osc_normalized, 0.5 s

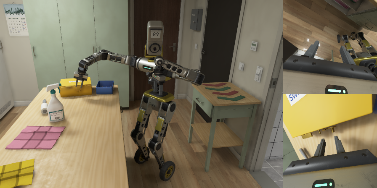R 534 -415 114, 12 -30 -95, -79 54 -28, 30. L 359 330 222, 0 1 -100, -40 -92 -1, 70. Base. Camera 1404 1195 746, -66 -65 -37, -70 71 1

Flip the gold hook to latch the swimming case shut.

[-0.054, 0.001, -0.067, 0.091, 0.113, 0.163, 0.45, 0.000, 0.000, 0.000, 0.000, 0.000, 0.000, -0.26, 0.000, 0.000, 0.000]
